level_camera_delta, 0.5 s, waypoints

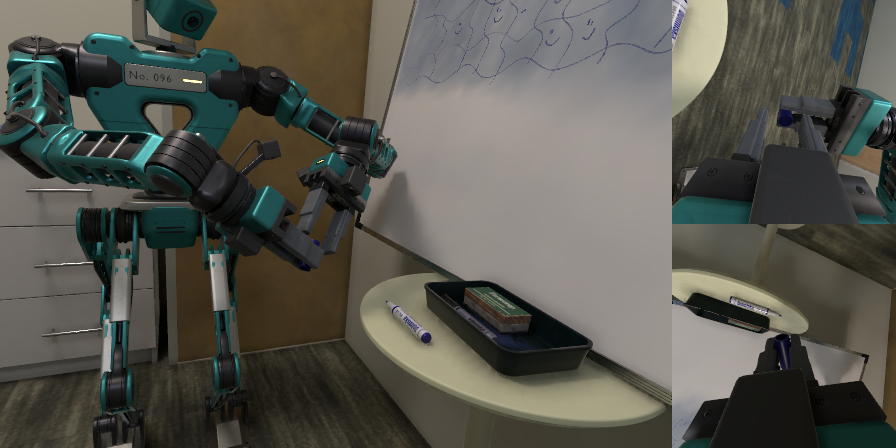R -29 175 533, 70 61 37, -67 36 65, 18. L -16 151 559, -27 71 -65, -70 -61 -37, 42. Camera 891, 2 23 97, 100 -7 0

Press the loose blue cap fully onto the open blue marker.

R497494520494497491483 L553512513504503470500
